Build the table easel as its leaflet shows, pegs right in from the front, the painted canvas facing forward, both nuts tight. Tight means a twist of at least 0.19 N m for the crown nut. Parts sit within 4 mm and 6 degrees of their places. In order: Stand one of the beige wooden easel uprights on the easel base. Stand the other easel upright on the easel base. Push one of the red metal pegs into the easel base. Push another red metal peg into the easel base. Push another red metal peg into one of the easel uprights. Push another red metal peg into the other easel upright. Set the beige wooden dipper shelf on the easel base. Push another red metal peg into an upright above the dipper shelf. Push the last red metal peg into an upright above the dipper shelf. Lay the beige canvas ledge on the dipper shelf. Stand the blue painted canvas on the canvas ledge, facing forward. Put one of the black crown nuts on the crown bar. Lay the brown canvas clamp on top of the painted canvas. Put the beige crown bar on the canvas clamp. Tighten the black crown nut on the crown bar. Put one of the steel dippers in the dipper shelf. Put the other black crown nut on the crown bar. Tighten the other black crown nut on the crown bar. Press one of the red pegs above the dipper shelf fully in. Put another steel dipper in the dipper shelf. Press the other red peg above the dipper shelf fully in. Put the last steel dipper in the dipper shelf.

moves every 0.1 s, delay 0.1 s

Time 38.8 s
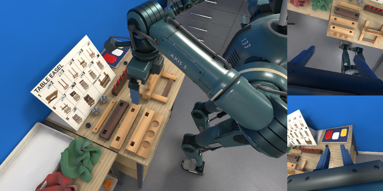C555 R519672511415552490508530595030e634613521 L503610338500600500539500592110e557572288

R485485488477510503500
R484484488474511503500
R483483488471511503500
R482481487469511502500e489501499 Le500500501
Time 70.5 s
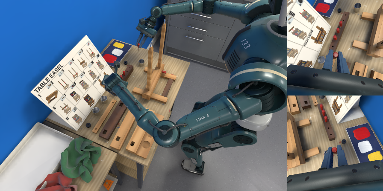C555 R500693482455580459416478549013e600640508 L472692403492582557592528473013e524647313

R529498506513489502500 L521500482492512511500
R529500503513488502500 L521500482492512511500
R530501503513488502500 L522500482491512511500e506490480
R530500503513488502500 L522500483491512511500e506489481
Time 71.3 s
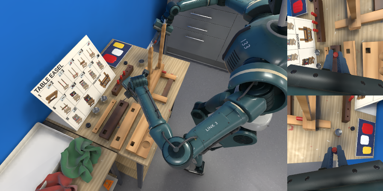C555 R524692486459589478409460509013e618635517 L489692390481589541565543437013e530641298

R524502496514488502500e515492504 L522504497492512511500
R521504490514488502500e511496503 L522505498491511511500
R519505487513489502500e508499502 L523506499491511511500
R517505486513489502500e505500501 L522505499492512511500
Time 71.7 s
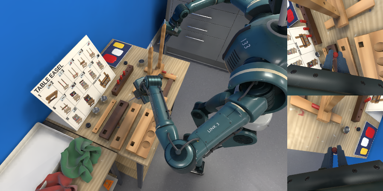C555 R535693484458591491412458480013e626632519 L500694388471590533542543420013e531642296

R517504486514488502500 L522504499492512511500
R517505485514488502500 L522505499492512511500
R516505484513489503500 L523505500492512511500
R516505484513489503500 L523505501492512511500
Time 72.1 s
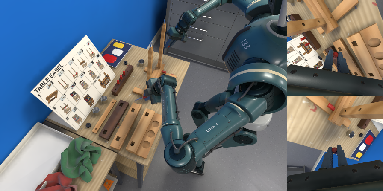C555 R542695479456590501418460460013e627632520 L509696387463588529523539411013e531643296

R516505484513488502500 L523505501491512511500
R516505484513488502500 L522508503491511511500
R515504484514489503500 L521512508492511511500
R512504482514489503500 L521516514492512511500
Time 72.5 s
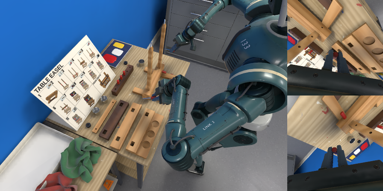C555 R549697472452587510428467439013e627635519 L519698388453585525500528404013e530647300

R508504480514488502500 L521520519492512511500
R503504477513488502500 L521523521492512512500
R499505474513489503500 L521524521492512512500
R496505473514489503500 L520523520493511510500
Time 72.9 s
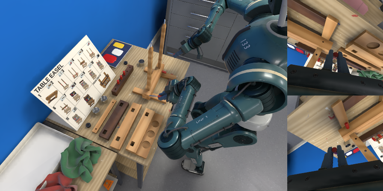C555 R553699463446582519442479422013e620640517 L528707395443579524479515403013e529657313

R495505473514488502500 L517522518494510509500
R495507475512489502500 L511521513495507506500
R495509478510491502500 L505519508497504503500
R495511485508494502500 L499514504499502502500
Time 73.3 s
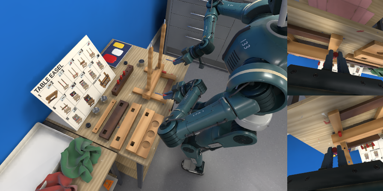C555 R551701452439575525457494410013e606647509 L535717403436573526464502407013e530665326

R496513491505496501500 L495509503
R495511497 L495504503
R493507501 L496501502
R494504502 L498500501
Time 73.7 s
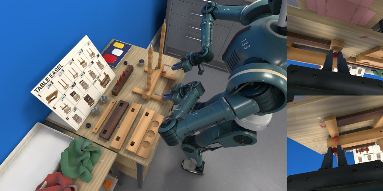C555 R549706447436572527462501407013e600651504 L534721404435572526463500407013e531666327

R496502502
R498500501
hold
hold
